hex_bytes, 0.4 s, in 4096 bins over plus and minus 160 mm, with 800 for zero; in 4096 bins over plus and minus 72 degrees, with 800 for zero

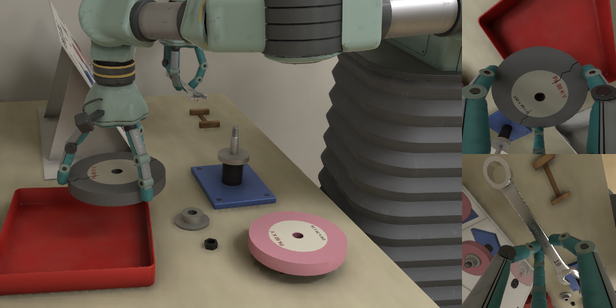R -92 370 1226, 0 100 1, 75 0 -66, 9, tips 0 -5 145, 24 12 146, -5 3 145. L -152 390 797, 1 100 0, -97 1 -23, 142, tips 0 81 147, 67 -38 147, -69 -40 147. Base. Camera 493, 3 40 92, 100 -6 0

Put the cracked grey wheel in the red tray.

800800800800800800E4F8008008008008008008008008008C99558B28007FD82819C800800800800800800800800800800800800
